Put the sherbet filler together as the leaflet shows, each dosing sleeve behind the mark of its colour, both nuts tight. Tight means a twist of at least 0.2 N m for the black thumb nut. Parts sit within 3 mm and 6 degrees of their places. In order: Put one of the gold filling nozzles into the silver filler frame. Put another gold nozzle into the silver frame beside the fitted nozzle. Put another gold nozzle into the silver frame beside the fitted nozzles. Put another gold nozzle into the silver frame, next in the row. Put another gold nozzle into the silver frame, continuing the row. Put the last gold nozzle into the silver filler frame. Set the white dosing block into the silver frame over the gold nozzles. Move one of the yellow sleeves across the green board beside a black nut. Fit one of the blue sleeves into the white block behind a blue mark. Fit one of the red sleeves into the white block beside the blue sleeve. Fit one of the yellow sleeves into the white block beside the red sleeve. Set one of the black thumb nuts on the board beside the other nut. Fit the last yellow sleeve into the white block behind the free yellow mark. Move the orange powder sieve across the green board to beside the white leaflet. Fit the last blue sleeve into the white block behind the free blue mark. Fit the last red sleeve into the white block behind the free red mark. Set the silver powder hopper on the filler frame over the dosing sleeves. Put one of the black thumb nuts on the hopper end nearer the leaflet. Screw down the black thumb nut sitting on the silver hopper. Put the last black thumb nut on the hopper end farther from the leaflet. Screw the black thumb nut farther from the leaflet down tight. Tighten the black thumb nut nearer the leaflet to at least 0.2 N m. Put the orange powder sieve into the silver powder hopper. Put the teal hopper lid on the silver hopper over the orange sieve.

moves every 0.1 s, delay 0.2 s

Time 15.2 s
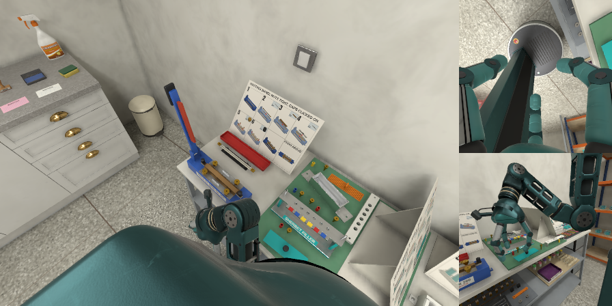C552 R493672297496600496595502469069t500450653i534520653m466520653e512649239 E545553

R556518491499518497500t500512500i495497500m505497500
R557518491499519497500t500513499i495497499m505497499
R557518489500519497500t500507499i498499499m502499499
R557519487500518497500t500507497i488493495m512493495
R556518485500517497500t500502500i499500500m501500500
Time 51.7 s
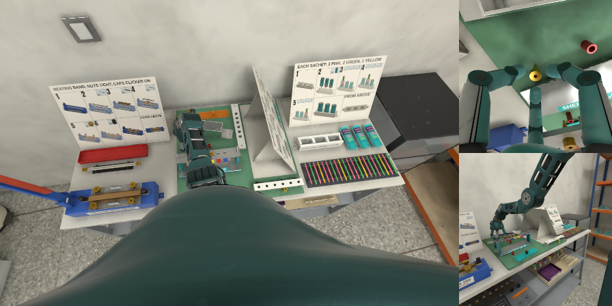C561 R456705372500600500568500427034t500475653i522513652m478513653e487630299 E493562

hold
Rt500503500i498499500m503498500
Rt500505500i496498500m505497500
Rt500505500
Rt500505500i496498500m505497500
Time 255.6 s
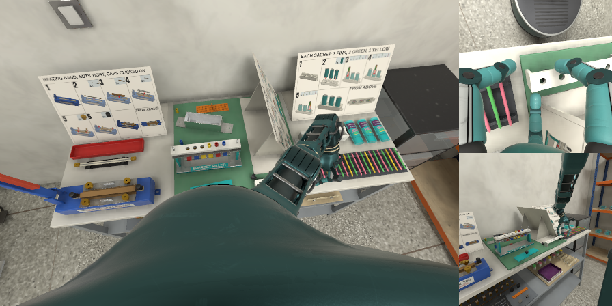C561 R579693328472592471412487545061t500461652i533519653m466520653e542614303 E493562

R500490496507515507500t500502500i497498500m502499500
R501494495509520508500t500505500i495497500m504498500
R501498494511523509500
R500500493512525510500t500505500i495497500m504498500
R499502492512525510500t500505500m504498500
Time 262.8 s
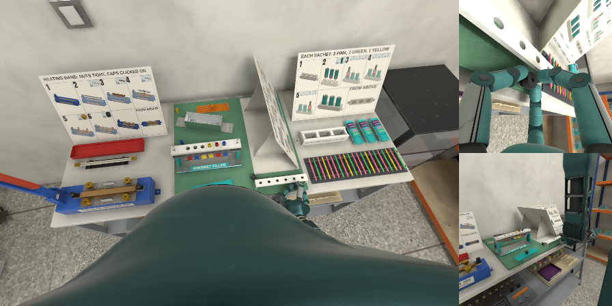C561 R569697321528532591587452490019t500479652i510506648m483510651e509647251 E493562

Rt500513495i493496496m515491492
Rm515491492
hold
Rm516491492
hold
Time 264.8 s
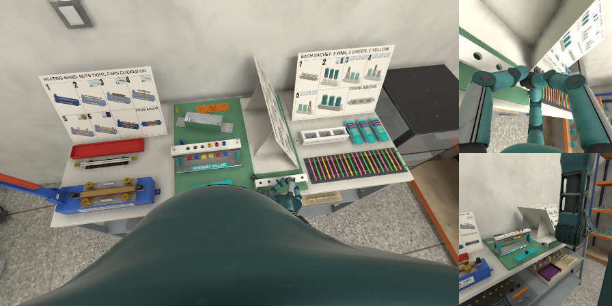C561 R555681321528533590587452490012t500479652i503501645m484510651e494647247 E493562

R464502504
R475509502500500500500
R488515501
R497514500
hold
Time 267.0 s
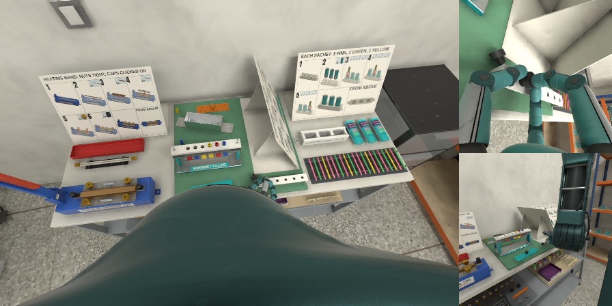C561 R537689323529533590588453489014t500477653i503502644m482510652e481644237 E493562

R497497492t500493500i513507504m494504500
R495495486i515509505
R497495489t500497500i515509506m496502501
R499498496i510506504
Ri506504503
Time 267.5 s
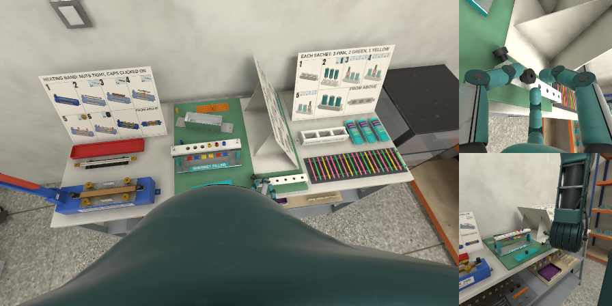C561 R535687319529533590588453489033t500471653i515509649m476514652e478643237 E493562

hold
R500500500i502501501
hold
R498496501500497497500
R496488505500493493500
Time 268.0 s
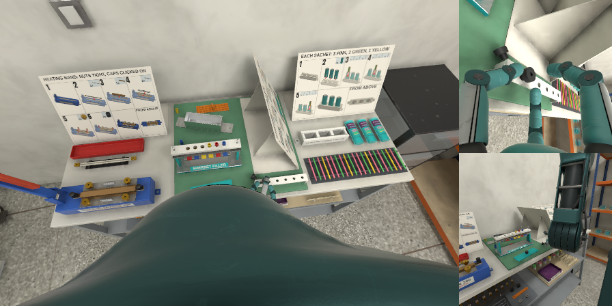C561 R535687319529533590588453489039t500472653i523514652m476514653e477642237 E493562

R491480511500487487500
R485474519500481482500
R480472525501477478500t500502499i498499499m503498499
R478472530502476477500t500507498i492496497m508495497
R475474532502475477500t500502499i498499499m503498499
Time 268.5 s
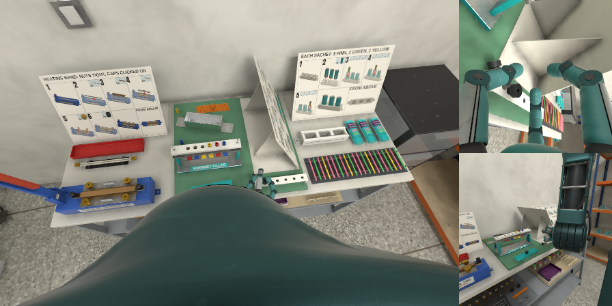C561 R530678325515528595576436507039t500472653i524514652m476514653e479643236 E493562

R472476533502475476500t500506498i493496497m507496497
R470477533502476475500t500498501i503502502m497502501
R469477533503476475500
R469477534503476475500
R470477535504477475500m498501501
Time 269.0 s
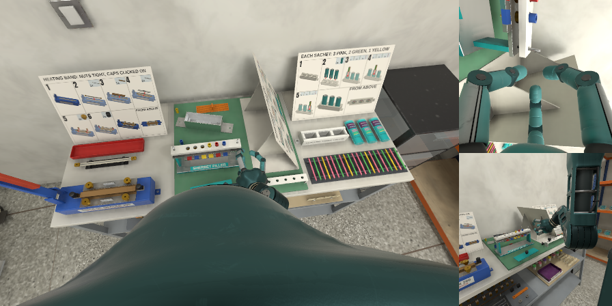C561 R515665341484524596534410528028t500476651i519511651m481511651e492645236 E493562

R471477536504477475500
R471478537504477474500
R470478539504477474500
R470479540504476474500
R471480540504477474500
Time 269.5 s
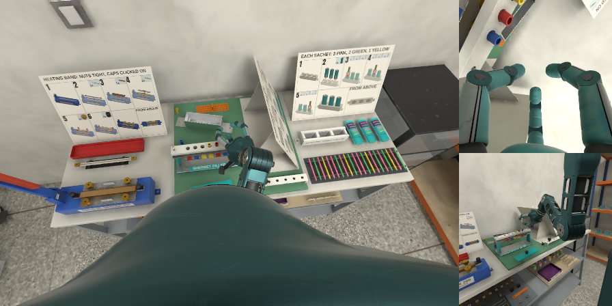C561 R499654359459531586479405524034t500474652i522513653m478513652e503647253 E493562

R472480539504477474500
R472479538504477474500
R471479537504477473500
R470480537505477473500
R469479538505477474500
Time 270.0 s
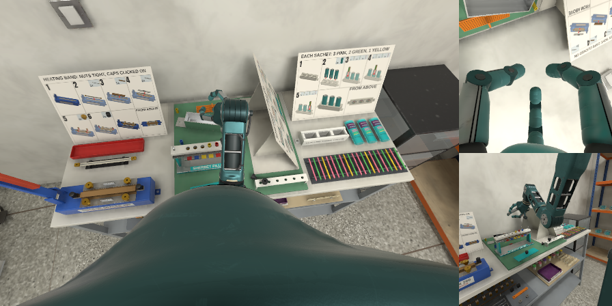C561 R483644379444548568434425499034t500474652i522513653m478513652e503640282 E493562

R468478540505477474500
R469479539505478474500
R470479538505478474500
R471479537505477473500
R471479536505477474500
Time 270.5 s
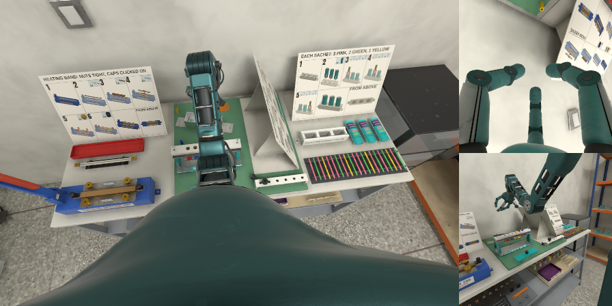C561 R467634398448569550415464461034t500474652i522513653m478513652e493625305 E493562

R470479536505478474500
R470479534506479475500
R471481532506479476500
R475485527505482480500
R482488520504487485500
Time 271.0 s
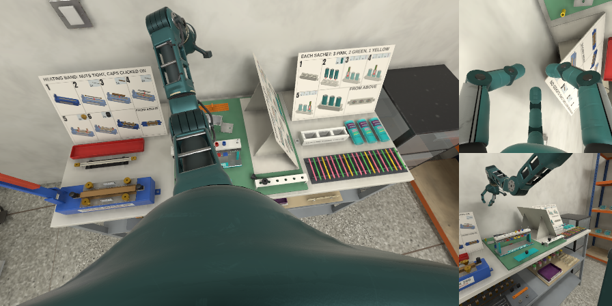C561 R453624416466586539431505428034t500474652i522513653m478513652e480602321 E493562

R490494511503493492500
R496498504502497497500
hold
hold
hold
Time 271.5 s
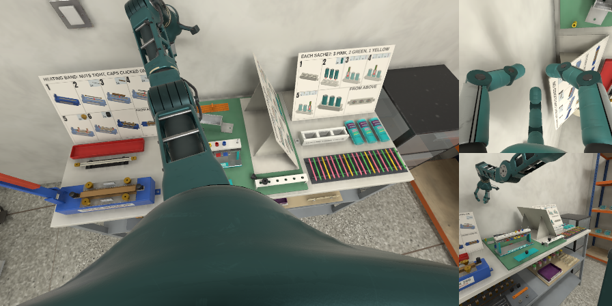C561 R446619423477590538447521418034t500474652i522513653m478513652e473586326 E493562

hold
hold
R500502500
R500507500e500505501
R500512500e500511501
R500517500e500517501
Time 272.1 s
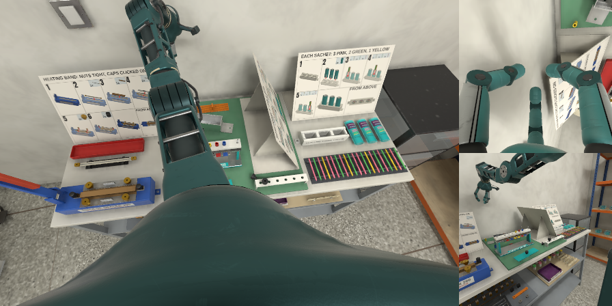C561 R446620423476589538447521418034t500474652i522513653m478513652e473586326 E493562

R500520501e500520500
R500525500e500522500
R501523500e500521500
R500522500e500520500
R500521500e500520500
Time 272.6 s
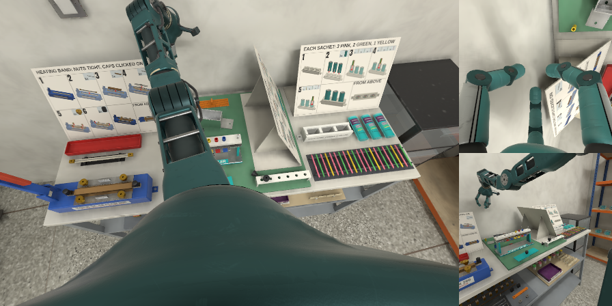C561 R446621423476589538447521418034t500474652i522513653m478513652e473586326 E493562

R500520500e500520500
R500520500e500521500
R500522500e500522500
R500521499e500522500
R500520499e500520500
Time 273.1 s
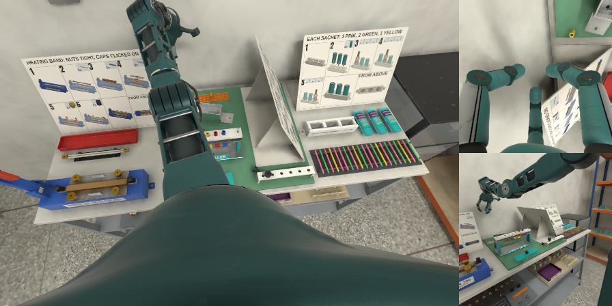C561 R446621423476589538447521418034t500474652i522513653m478513652e473586326 E493562

R500518500e500518500
R500519500e500518501
R500519500e500519501
R500520500e500520500
R500519500e500520500
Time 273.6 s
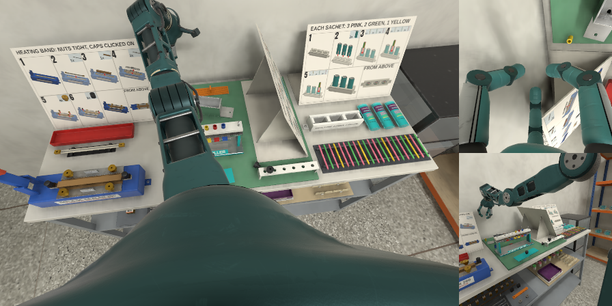C561 R446622423476589538447521418034t500474652i522513653m478513652e473586326 E493562

R500519500e500519501
R500519500e500519501
R500520500e500520500
R501519500e500520500
R501518500e500519500
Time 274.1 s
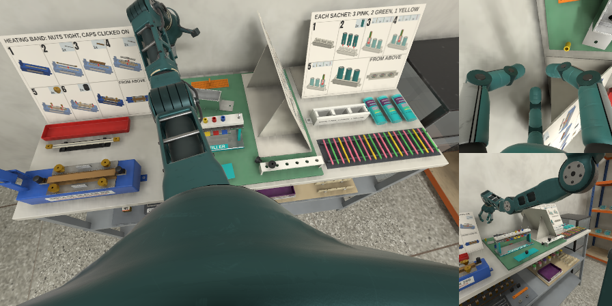C561 R446622423476589538447521418034t500474652i522513653m478513652e473586326 E493562

R500518500e500519500
R500520500e500520500
R500521500e500520500
R500520500e500519500
R500518500e500518500
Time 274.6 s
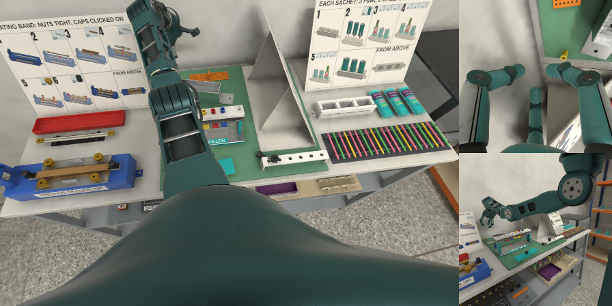C561 R446621423476589538447521418034t500474652i522513653m478513652e473586326 E493562

R500518500e500519500
R500516500e500519501
R500513500e500517501
R500507500e500510501
hold
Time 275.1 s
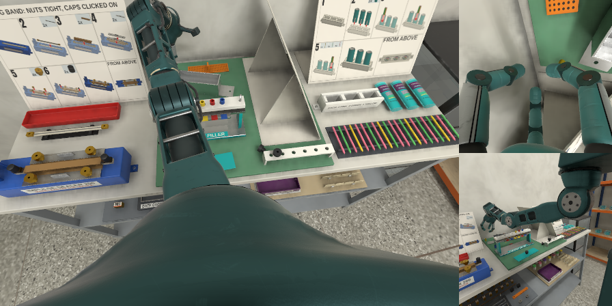C561 R446621423476589538447521418034t500474652i522513653m478513652e473585326 E493562

hold
hold
hold
R493504497499499501500
R487507494498498501500
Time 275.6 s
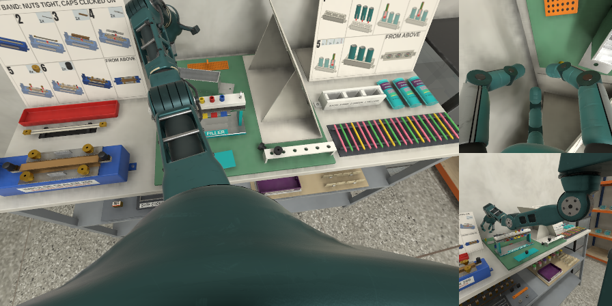C561 R446620423476589538447521418034t500474652i522513653m478513652e473586326 E493562

R485510491498498501500
R488512489499498501500
R491515488500497501500
R494516489500497500500
R497517494
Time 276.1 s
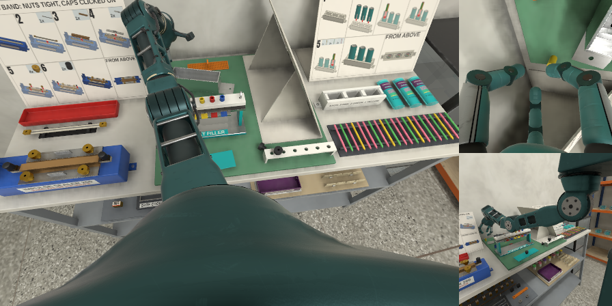C561 R441624419474590535449518416034t500474652i522513653m478513652e471589324 E493562

R498515498
R499510501
hold
hold
hold
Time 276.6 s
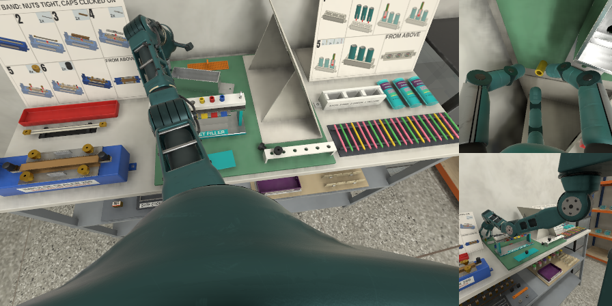C561 R439631417473590535451518415034t500474652i522513653m478513652e471595322 E493562

R498505498
R497511498
R497514499
R498512501
R499507501
hold
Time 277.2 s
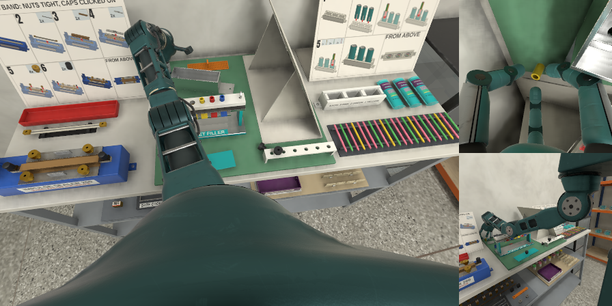C561 R438634416473590535451518415034t500474652i522513653m478513652e471596321 E493562

R500501500
Rt500502500i498499500m502499500
Rt500505500i496498500m504498500
hold
Rt500505500i496498500m504498500
Rt500505500i496498500m504498500
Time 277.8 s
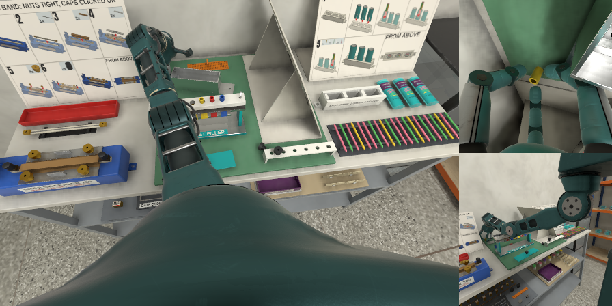C561 R438636417473590535451518415029t500477652i520511652m480512652e471596321 E493562

Ri496498500m504498500
Rt500505500i496498500m504498500
Rt500505500i496498500m504498500
Ri496498500m504498500
Rt500505500i496498500m504498500
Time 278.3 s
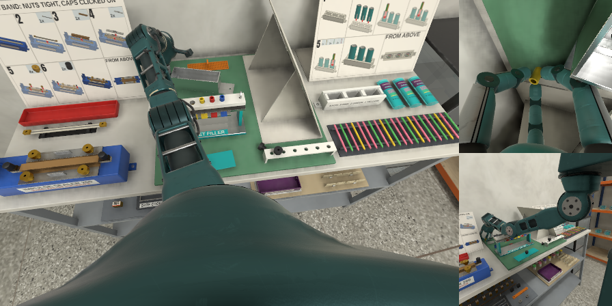C561 R438636417473590535451518415018t500483652i515509652m485509652e471596321 E493562

Rt500501500i499499500m501499500
Rt500504498i494497497m506497497
Rt500508495i489494493m511494493
Rt500511494i486492491m514492491
Rm513493492
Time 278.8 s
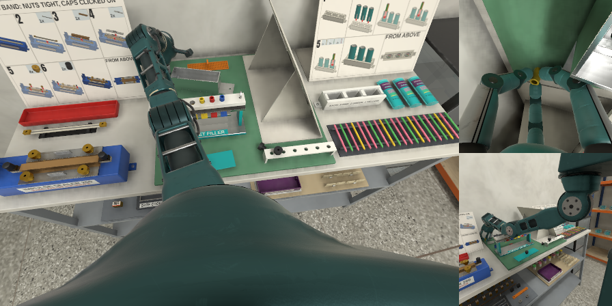C561 R438636417473590535451518415011t500487653i512507653m487507653e471596321 E493562

R500499500i488493493m512493493
R501492499
R502483498
R506475498499501500500
R511471497498501501500
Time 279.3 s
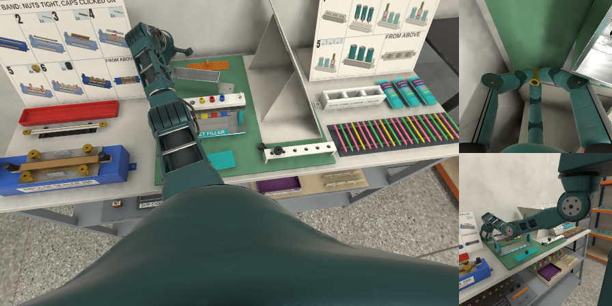C561 R438634416473590535451518415009t500488652i511506652m489507651e471596321 E493562

R517469493496500501500
R522471486495499501500
R525474476495498500500
R528481465495497499500
R529488458494496498500
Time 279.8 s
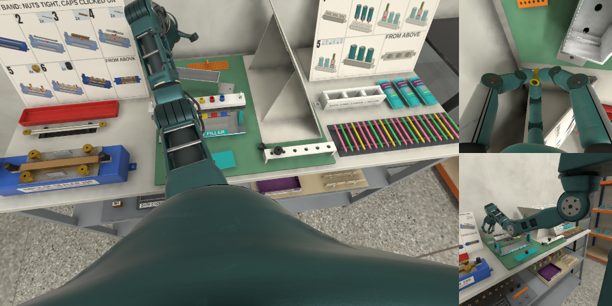C561 R446619412472591530450513414009t500488652i511506652m489507651e474595323 E493562

R529495455494496497500
R527503459495496497500
R523508464496497497500
R518510473496497497500
R512509482
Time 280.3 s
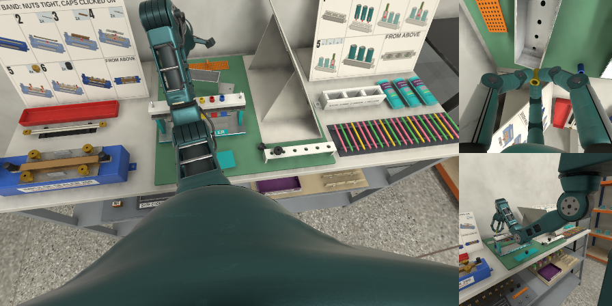C561 R460616391474594522456509411009t500488652i511506652m489507651e480608318 E493562

R506506491498499499500
hold
hold
hold
Ri489492493m511493494
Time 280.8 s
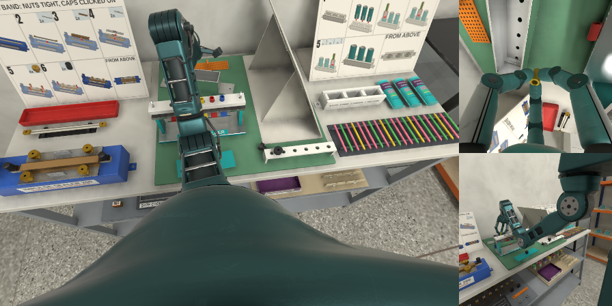C561 R464619385476595519458507409009t500488652i511506652m489507651e483613315 E493562

R500496500e500496501
R500489500e500489500
R500480500e500481500
R500474500e500475501
R500471500e500473502
R500472500e500474502
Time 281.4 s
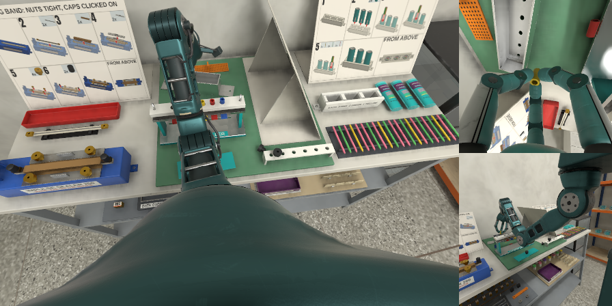C561 R464618385476595519458507409009t500488652i511506652m489507652e483613315 E493562

R500477500i489492493m511493494e500477501
R500480500i489492493m511493494e500479500
R500480500i489492493m511493494e500479499
R500479500i489492493m511492494e501478499
R500482500i489492493m511492494e501480497
